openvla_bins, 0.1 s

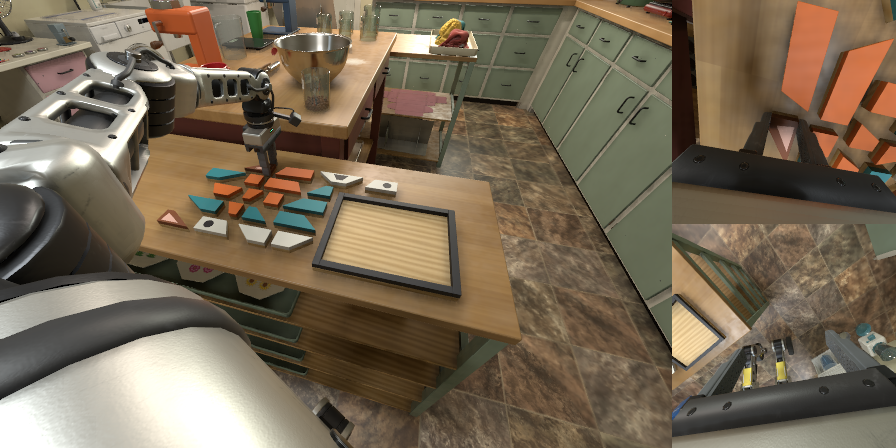R 460 4 166, 0 70 72, 78 45 -44, 110. L -181 -159 728, 0 69 72, -24 70 -67, 36. Base. Head 39 46. Camera 436, 0 -70 -72

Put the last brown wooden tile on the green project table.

128 128 128 128 128 128 255 128 129 127 128 128 128 109 128 128 128 128 128
